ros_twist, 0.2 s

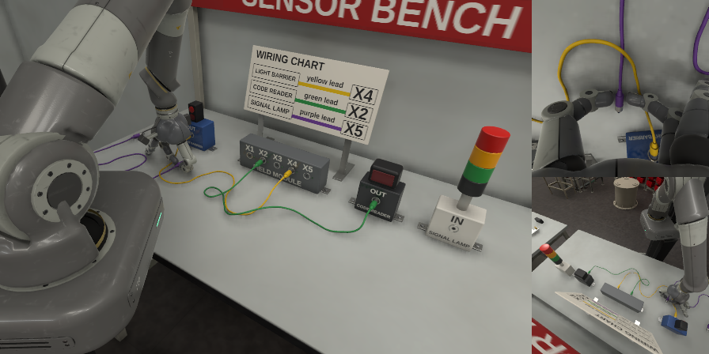R 98 571 4, 5 7 -100, -70 72 2, 18, tips 0 -22 158, 30 123 159, 0 19 160, -30 125 157. Base. Camera 310 -327 568, 5 83 -56, 100 -4 3

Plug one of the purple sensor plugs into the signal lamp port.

twist: {linear: {x: 0.000, y: 0.002, z: -0.001}, angular: {x: 0.00, y: 0.00, z: 0.00}}
gripper: {position: 0.011}
thumb: {thumb_x: 0.000, thumb_y: 0.006, thumb_z: 0.000}
index: {index_x: 0.000, index_y: 0.000, index_z: 0.000}
middle: {middle_x: 0.000, middle_y: -0.014, middle_z: 0.000}
ring: {ring_x: 0.000, ring_y: 0.000, ring_z: 0.000}
cmd_vel: {linear: {x: 0.000, y: 0.000}, angular: {z: 0.00}}
